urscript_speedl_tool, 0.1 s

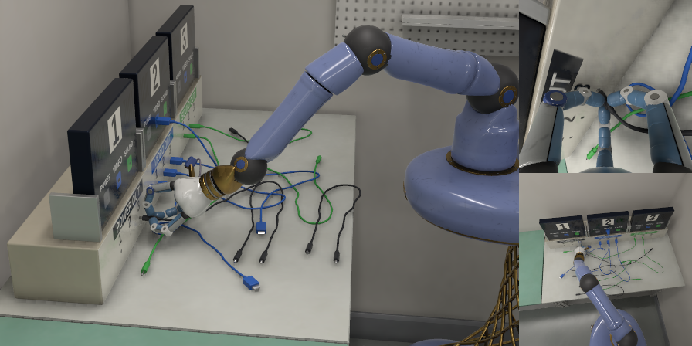R -225 805 1498, -83 54 13, 54 84 -9, 8, tips 0 -11 131, 11 6 131, -13 5 131. Base. Camera 1645, 0 42 91, 100 -1 0

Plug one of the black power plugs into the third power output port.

speedl(in_tool([0.001, -0.016, 0.015, 0.12, 0.00, -0.01]), a=5)
rq_move(255)
set_thumb([0.000, 0.000, 0.000])
set_index([0.000, 0.000, 0.000])
set_middle([-0.005, 0.005, 0.010])
set_base([0.000, 0.000, 0.00])
